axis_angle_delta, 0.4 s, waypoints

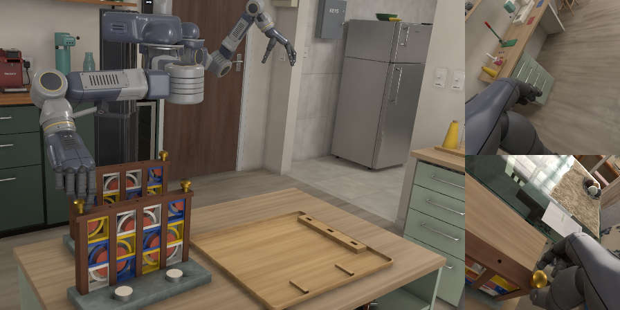R 49 -728 232, 1 0 -100, 71 -71 1, 17, tips 12 25 125, 18 69 126, 7 44 75, -9 40 68, -20 39 61. L 430 382 445, 0 0 -100, -100 0 0, 96, tips 15 12 123, 21 -106 124, 4 -106 125, -13 -107 122, -28 -104 102. Base. Camera 402 -1561 604, -6 96 -28, 99 9 7

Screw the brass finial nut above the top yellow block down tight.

right position: 0.0 0.0 0.0; rotation: -0.79 0.60 -0.09 0.6; gripper: 0.0; thumb: -0.9 1.5 -0.1; index: 1.0 -1.4 -0.2; middle: 0.0 0.0 -0.1; ring: 0.0 0.0 0.0; little: -0.1 0.0 -0.1
left position: -0.1 0.0 0.0; rotation: 0.73 -0.65 -0.20 0.3; thumb: 0.0 0.0 0.0
base: 0.0 0.0 0.0
